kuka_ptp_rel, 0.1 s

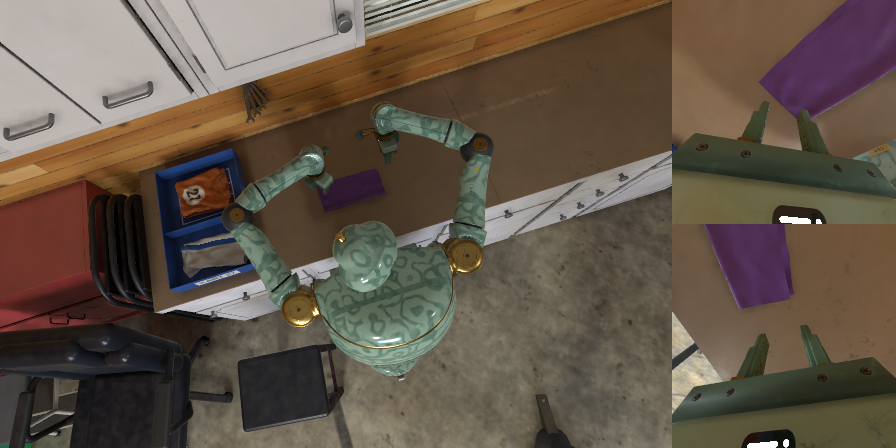R joints 119 32 -99 87 147 -116 2, 533 -169 112, -10 0 -100, 100 0 -10, 46. L joints 120 24 -106 95 136 -98 44, 509 89 74, 0 1 -100, -81 -58 -1, 40. Torso joints 252. Base. Camera -62 63 1246, 33 1 -94, -28 -95 -11

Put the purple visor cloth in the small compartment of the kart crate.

L: PTP_REL {A1 0.39, A2 -0.18, A3 -0.82, A4 0.26, A5 -0.04, A6 0.93, A7 3.09}
